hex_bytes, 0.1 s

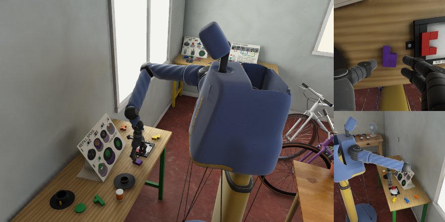R -146 1165 1355, 0 100 0, 49 -1 87, 57, tips 0 -40 176, 15 39 178, -15 39 178. Base. Camera 1230, 2 50 86, 100 -5 0

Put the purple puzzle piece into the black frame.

7FD7FF844800800800A0C8008008008007F37FF800800800800800800
